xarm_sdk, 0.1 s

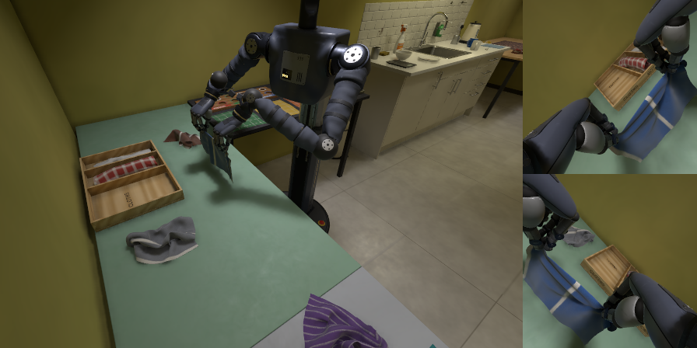R 423 -249 195, 7 -2 -100, 100 -6 7, 0, tips 13 36 126, 17 51 125, 3 50 127, -12 47 121, -28 49 109. L 468 -81 195, 7 -2 -100, -84 53 -7, 0, tips 14 -37 126, 20 -50 125, 4 -48 125, -13 -47 121, -28 -48 109. Base. Camera 1059 566 732, -63 -48 -61, -62 78 2
right.set_servo_cartesian([423.0, -248.7, 194.9, 175.9, 1.1, 86.2])
right.set_gripper_position(0)
right.move_thumb(13.0, 36.5, 125.7)
right.move_index(16.9, 50.8, 125.5)
right.move_middle(3.3, 49.8, 126.5)
right.move_ring(-12.1, 47.0, 121.2)
right.move_little(-27.6, 48.6, 109.0)
left.set_servo_cartesian([468.3, -80.7, 194.8, -176.0, 1.1, -122.1])
left.set_gripper_position(0)
left.move_thumb(14.3, -36.8, 125.6)
left.move_index(20.4, -49.8, 125.3)
left.move_middle(3.6, -47.7, 125.5)
left.move_ring(-12.7, -46.9, 121.1)
left.move_little(-27.8, -48.4, 108.7)
base.move(0.0, 0.0, 0.0)

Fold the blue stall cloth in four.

right.set_servo_cartesian([422.5, -249.0, 195.1, 175.9, 1.1, 86.2])
right.set_gripper_position(3)
right.move_thumb(17.5, 65.4, 113.8)
right.move_index(19.3, 36.5, 120.3)
right.move_middle(4.5, 42.0, 122.0)
right.move_ring(-12.0, 46.8, 121.1)
right.move_little(-27.5, 48.5, 109.0)
left.set_servo_cartesian([467.9, -80.3, 195.0, -176.0, 1.2, -122.1])
left.move_thumb(18.0, -65.4, 113.7)
left.move_index(19.4, -34.3, 118.6)
left.move_middle(4.5, -41.3, 121.9)
left.move_ring(-12.7, -46.8, 121.2)
left.move_little(-27.7, -48.4, 108.7)
base.move(-0.2, 0.0, 0.0)
